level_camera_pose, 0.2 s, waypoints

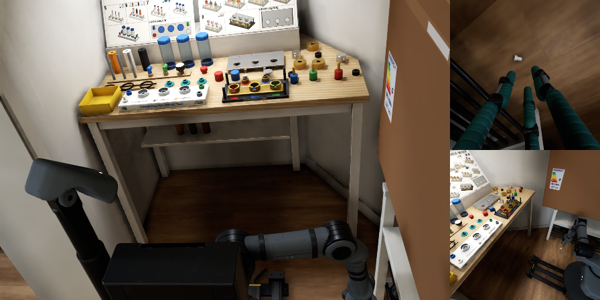R 263 1465 791, 6 100 5, -100 6 -7, 35. Base. Camera 1632, -9 60 79, 99 15 0
R566866448506600505400506493035 B500500500

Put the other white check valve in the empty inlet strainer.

R568876445507600505401507490035
